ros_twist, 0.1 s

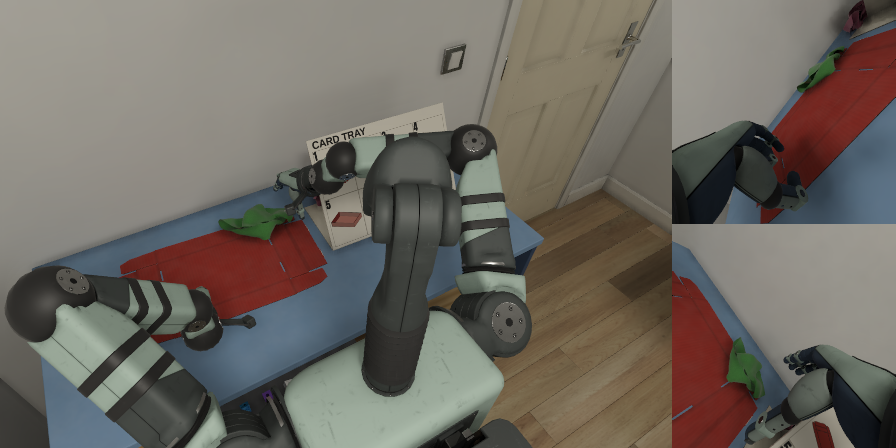R 581 -87 207, 21 4 -98, 96 16 21, 81, tips 13 -10 103, 18 89 104, 3 89 105, -11 90 102. L 465 174 81, 26 -2 -97, -96 6 -26, 20, tips 14 -17 90, 14 -61 91, 5 -37 63, -8 -33 55. Base. Camera -152 192 911, 62 -34 -71, -48 -88 0

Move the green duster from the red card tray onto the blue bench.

right_twist: {linear: {x: 0.157, y: 0.073, z: -0.041}, angular: {x: -0.06, y: 0.06, z: -0.01}}
right_gripper: {position: 0.081}
right_thumb: {thumb_x: 0.000, thumb_y: 0.000, thumb_z: 0.000}
right_index: {index_x: 0.000, index_y: 0.000, index_z: 0.000}
right_middle: {middle_x: 0.000, middle_y: 0.000, middle_z: 0.000}
right_ring: {ring_x: 0.000, ring_y: 0.000, ring_z: 0.000}
left_twist: {linear: {x: -0.003, y: 0.001, z: 0.002}, angular: {x: 0.00, y: 0.00, z: 0.00}}
left_gripper: {position: 0.020}
left_thumb: {thumb_x: 0.000, thumb_y: 0.000, thumb_z: 0.000}
left_index: {index_x: 0.000, index_y: 0.000, index_z: 0.000}
left_middle: {middle_x: 0.000, middle_y: 0.000, middle_z: 0.000}
left_ring: {ring_x: 0.000, ring_y: 0.000, ring_z: 0.000}
cmd_vel: {linear: {x: 0.000, y: 0.000}, angular: {z: 0.00}}
